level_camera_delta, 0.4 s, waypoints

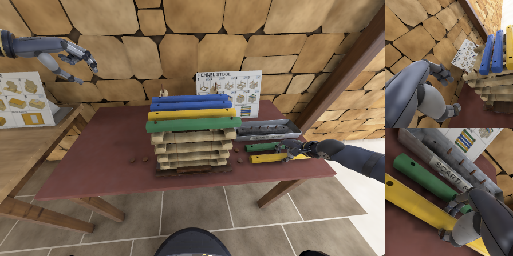R 445 554 357, 0 100 0, -9 0 100, 30, tips 15 23 125, 24 68 126, 6 68 126, -10 40 65, -21 39 59. L -340 167 411, 37 89 27, -72 45 -53, 44, tips 15 -17 124, 24 -76 125, 6 -76 125, -10 -40 66, -21 -39 59. Base. Head -1 45. Camera 569, 0 71 71, 100 0 0

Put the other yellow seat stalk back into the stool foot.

R500497500500500500484t502524493i499488497m499489496r500500495l502500496 L500500500500500500501t500500500i500500500m500500500r500500500l500500500 B500500500
